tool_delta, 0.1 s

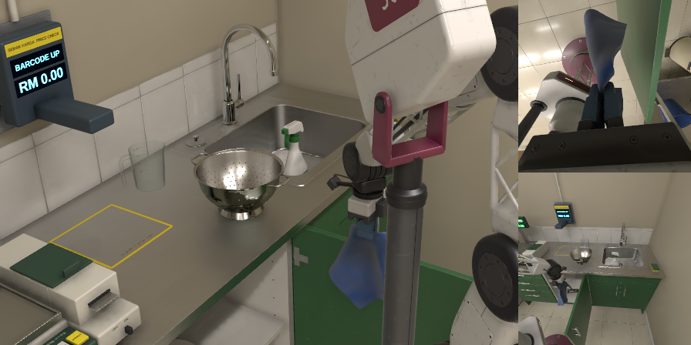R 211 910 1435, 0 100 0, 57 0 82, 5. Camera 1909, -2 46 89, 100 4 0

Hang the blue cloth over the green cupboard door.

R500507504500500500495
